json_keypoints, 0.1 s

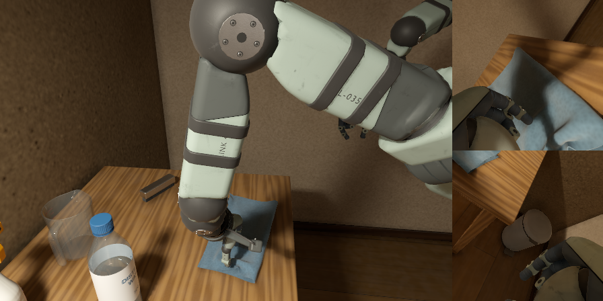R 379 -97 147, -24 -12 -96, 87 41 -26, 16, tips 12 19 104, 12 59 105, 5 37 63, -8 34 55. L 343 351 27, 0 -2 -100, -58 81 -2, 29, tips 13 -10 103, 13 -67 105, 5 -36 62, -9 -34 55. Camera -45 641 504, 72 -52 -45, -60 -80 -2
{"right": {"points": [407.7, -83.0, 262.4, 363.7, -104.3, 151.3, 395.2, -89.5, 141.9], "thumb": [12.3, 19.1, 104.0], "index": [12.4, 58.9, 105.2], "middle": [5.4, 36.6, 62.7], "ring": [-8.4, 33.6, 55.4]}, "left": {"points": [342.3, 353.2, 146.9, 328.4, 370.8, 26.5, 357.0, 330.8, 27.4], "thumb": [12.7, -9.5, 103.1], "index": [12.6, -66.6, 104.7], "middle": [5.2, -36.2, 61.9], "ring": [-8.5, -33.7, 55.3]}}

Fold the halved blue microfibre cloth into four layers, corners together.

{"right": {"points": [407.7, -83.3, 262.3, 363.9, -104.4, 151.2, 395.1, -89.8, 141.9], "thumb": [12.4, 19.0, 104.0], "index": [12.2, 59.0, 105.1], "middle": [5.4, 36.5, 62.2], "ring": [-8.4, 33.7, 55.2]}, "left": {"points": [342.9, 352.1, 151.4, 329.6, 368.7, 31.0, 356.7, 330.8, 31.8], "thumb": [12.8, -11.7, 104.6], "index": [12.6, -65.2, 105.7], "middle": [5.2, -36.2, 62.9], "ring": [-8.5, -33.7, 56.2]}}
